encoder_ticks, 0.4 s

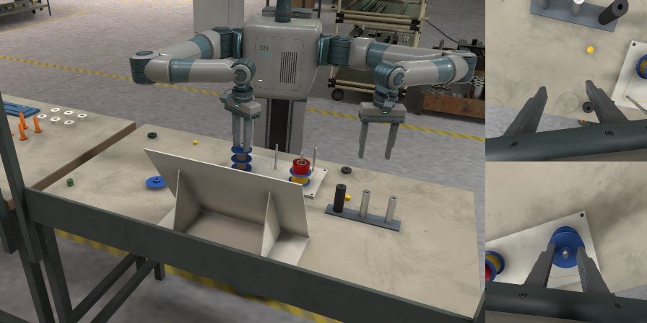R joints 90 26 -85 115 -88 95 -53, 512 -64 111, 0 0 -100, -61 -79 0, 40. L joints 99 64 -92 115 -84 94 -120, 528 368 140, 0 0 -100, 15 -99 0, 72. Torso joints 678. Base. Camera 1822 189 787, -86 -16 -48, -20 98 2
3069,2347,1081,3358,1044,3123,1440,40,3171,2771,1004,3352,1091,3114,678,72,678,0,0,2048

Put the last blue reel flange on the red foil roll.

3091,2373,1100,3349,1073,3142,1413,40,3171,2771,1004,3353,1091,3114,679,72,678,0,0,2048
